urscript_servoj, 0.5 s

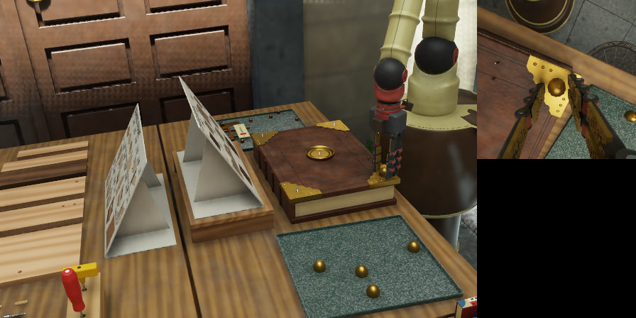R joints -30 -3 36 115 0 32 17, 382 203 974, 0 0 -100, -23 97 0, 38. Torso joints 259. Base. Camera 1263 1250 1720, -34 -82 -46, -91 42 -7
servoj([-0.5222, -0.0510, 0.6223, 2.0026, 0.0015, 0.5645, 0.2922])
rq_move(181)
set_torso([0.259])
set_base([0.000, 0.000, 0.0000])

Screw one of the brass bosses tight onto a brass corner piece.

servoj([-0.5226, -0.0481, 0.6224, 1.9983, -0.0019, 0.5692, -0.8091])
